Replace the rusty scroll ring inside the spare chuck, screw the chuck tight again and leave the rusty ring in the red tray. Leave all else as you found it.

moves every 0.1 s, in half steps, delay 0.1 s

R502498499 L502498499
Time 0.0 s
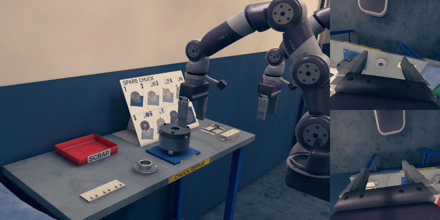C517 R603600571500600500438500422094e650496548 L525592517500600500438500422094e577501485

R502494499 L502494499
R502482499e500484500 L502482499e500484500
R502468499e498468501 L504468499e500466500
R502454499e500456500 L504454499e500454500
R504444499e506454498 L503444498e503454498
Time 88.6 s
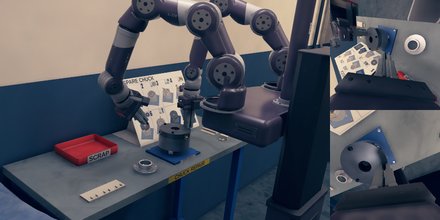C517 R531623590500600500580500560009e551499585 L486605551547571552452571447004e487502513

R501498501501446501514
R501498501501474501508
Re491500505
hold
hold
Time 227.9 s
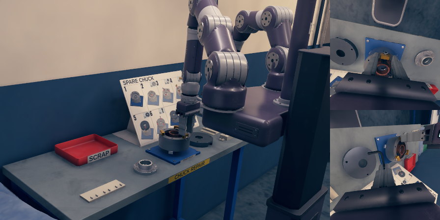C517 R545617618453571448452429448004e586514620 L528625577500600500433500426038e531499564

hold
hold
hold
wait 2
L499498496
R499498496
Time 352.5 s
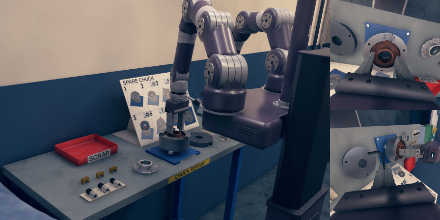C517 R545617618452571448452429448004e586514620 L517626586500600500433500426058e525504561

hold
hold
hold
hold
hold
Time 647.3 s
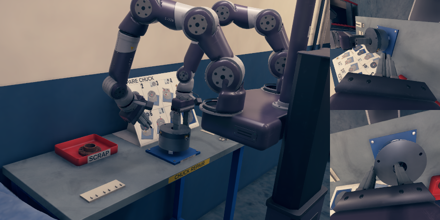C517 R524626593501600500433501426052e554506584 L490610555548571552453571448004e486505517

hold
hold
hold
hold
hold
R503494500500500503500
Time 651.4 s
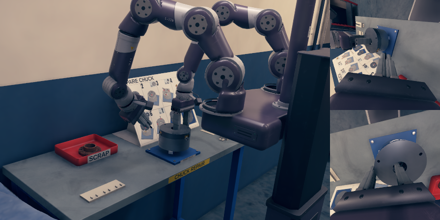C517 R524626593500600501433501426052e554506584 L490610555548571552453571448004e486505517

hold
hold
hold
hold
hold
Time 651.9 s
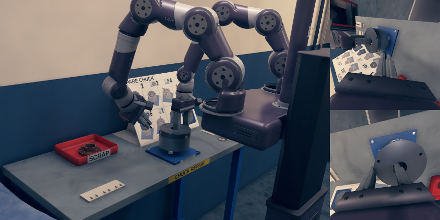C517 R524626593500600501433501426052e554506584 L490610555548571552453571448004e486505517

hold
hold
hold
hold
R503494500499500501500
hold
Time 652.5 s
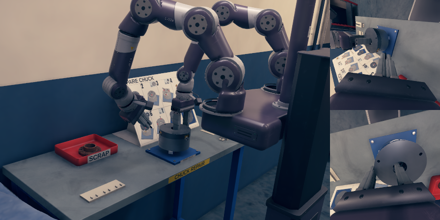C517 R524626593500600501433501426052e554506584 L490610555548571552453571448004e486505517

hold
hold
hold
hold
hold
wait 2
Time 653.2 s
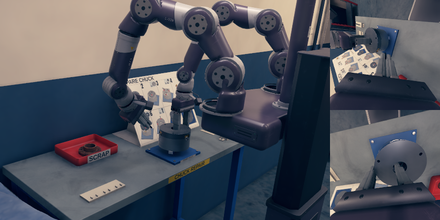C517 R524626593501600501433501426052e554506584 L490610555548571552453571448004e486505517

hold
hold
hold
hold
hold
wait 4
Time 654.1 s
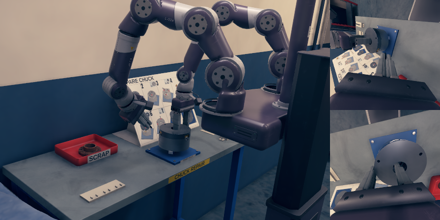C517 R524626593501600501433501426052e554506584 L490610555548571552453571448004e486505517

hold
hold
hold
hold
hold
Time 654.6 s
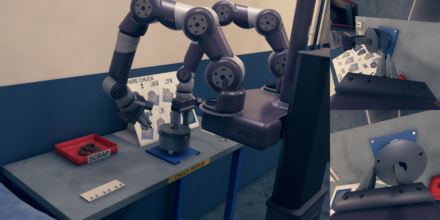C517 R524626593501600501433501426052e554506584 L490610555548571552453571448004e486505517

hold
hold
hold
hold
hold
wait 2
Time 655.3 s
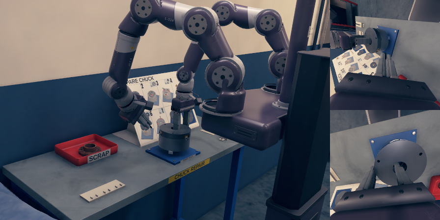C517 R524626593501600501433501426052e554506584 L490610555548571552453571448004e486505517

hold
hold
hold
hold
hold
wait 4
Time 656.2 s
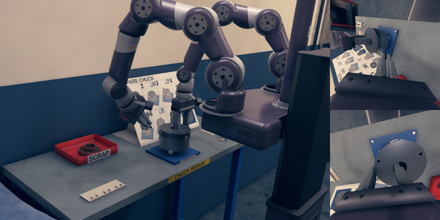C517 R524626593501600500433501426052e554506584 L490610555548571552453571448004e486505517

hold
hold
hold
hold
hold
hold
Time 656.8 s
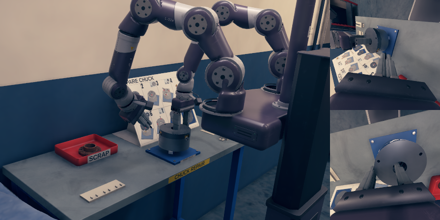C517 R524626593501600501433501426052e554506584 L490610555548571552453571448004e486505517

hold
hold
hold
hold
hold
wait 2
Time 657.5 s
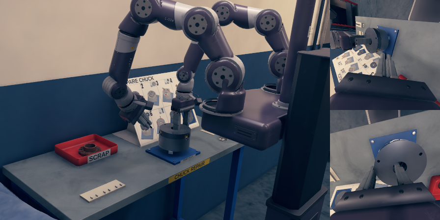C517 R524626593501600501433501426052e554506584 L490610555548571552453571448004e486505517

hold
hold
hold
hold
hold
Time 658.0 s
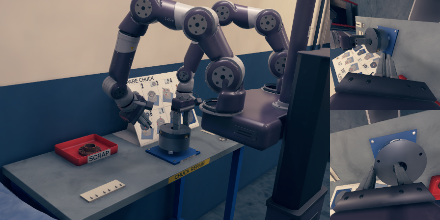C517 R524626593501600501433501426052e554506584 L490610555548571552453571448004e486505517

hold
hold
hold
hold
hold
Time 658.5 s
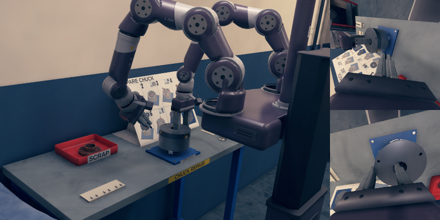C517 R524626593501600501433501426052e554506584 L490610555548571552453571448004e486505517

hold
hold
hold
hold
hold
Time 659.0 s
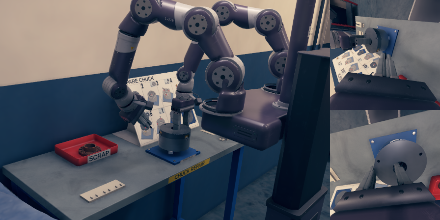C517 R524626593501600501433501426052e554506584 L490610555548571552453571448004e486505517

hold
hold
hold
hold
hold
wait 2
